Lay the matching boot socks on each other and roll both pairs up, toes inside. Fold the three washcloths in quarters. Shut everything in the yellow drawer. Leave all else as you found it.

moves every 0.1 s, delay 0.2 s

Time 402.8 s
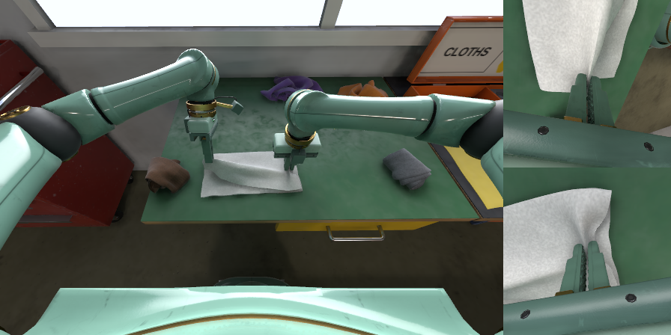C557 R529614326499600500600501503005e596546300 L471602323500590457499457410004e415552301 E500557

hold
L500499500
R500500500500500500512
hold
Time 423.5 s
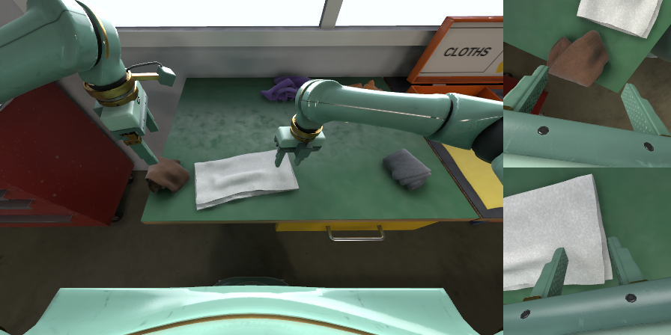C557 R526610326486599497598514517050e600546298 L445578318500600499525499403090e383537283 E500557

R500510500
R500505500
R500503500500500500497
hold
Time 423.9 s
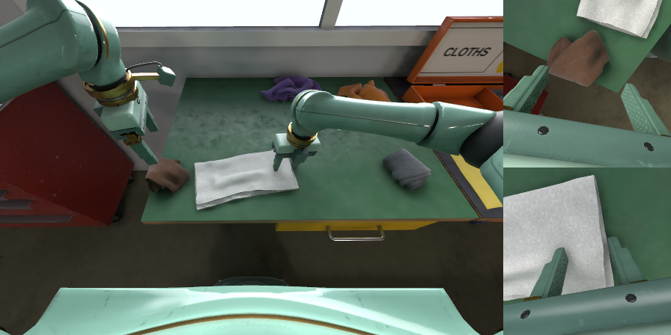C557 R526615327487599497598513518050e598550298 L445578318500600499525499403090e383537283 E500557

hold
hold
hold
R500503499500500501497
R499502499500500501496
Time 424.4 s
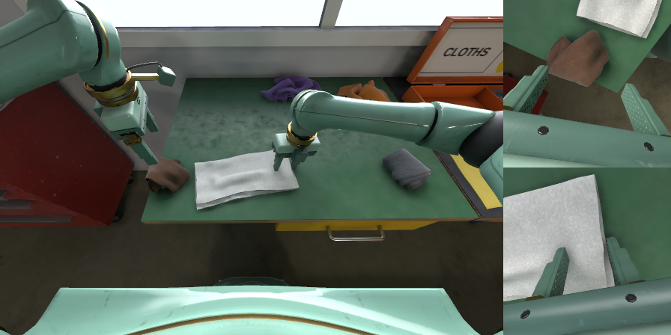C557 R526615327488599497598513518047e598550298 L445578318500600499525499403090e383537283 E500557

R498502499499500502495
R497502499499500503500
R498501499499500503493
R497502498499500503500
